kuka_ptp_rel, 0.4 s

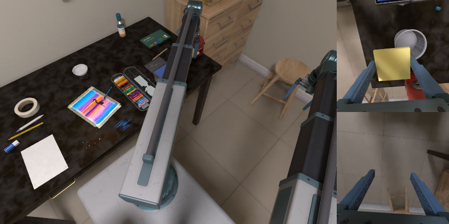R joints -16 176 176 0 -90 16, 775 34 142, 0 0 -100, 0 100 0, 80. L joints 35 159 184 0 -90 -35, 656 602 142, 0 0 -100, 0 100 0, 75. Torso joints 642. Camera 9 54 829, 36 40 -84, 75 -67 0

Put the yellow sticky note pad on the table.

L: PTP_REL {A1 -4.13, A2 -0.4, A3 -0.7, A4 0.01, A5 0.01, A6 4.12}
L: GRIP(72.6)
